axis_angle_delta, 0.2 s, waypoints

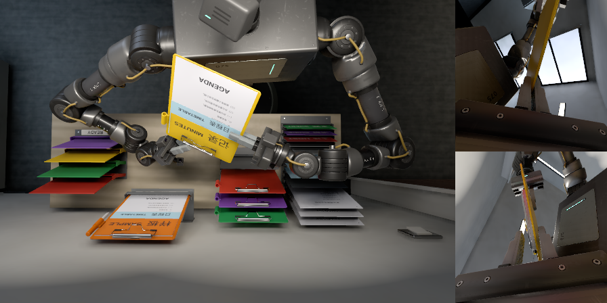R 326 -184 1192, -9 77 63, -72 39 -57, 26. L 315 -42 1291, -46 -89 -3, 72 -39 57, 3. Base. Camera 391 -56 2106, -4 -1 -100, 6 100 -1

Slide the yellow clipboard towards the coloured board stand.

right position: 0.0 -0.6 -0.4; rotation: 0.11 0.98 0.14 0.1
left position: 0.0 0.0 0.1; rotation: -0.95 0.31 0.01 0.6; gripper: 0.0
base: 0.0 0.0 0.0
